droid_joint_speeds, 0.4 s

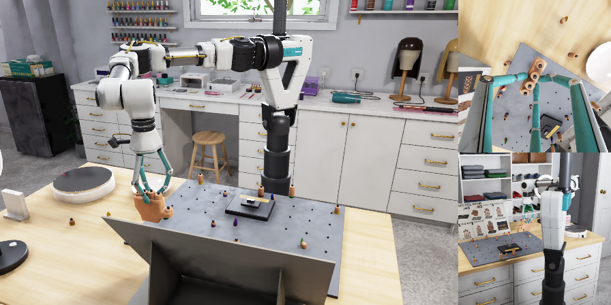R joints 77 98 -84 83 -87 83 30, 351 -654 123, 0 0 -100, -71 71 0, 21, tips 0 -24 198, 10 9 197, -8 10 197. Torso joints 444. Base. Camera 1187 -799 611, -83 39 -40, 42 91 -1

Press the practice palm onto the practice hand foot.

[0.01, 0.02, 0.06, 0.20, -0.03, 0.06, 0.19, 0.97, 0.000, 0.000, 0.000, 0.004, -0.006, -0.001, -0.006, -0.007, 0.001, 0.000, 0.000, 0.000, 0.000]
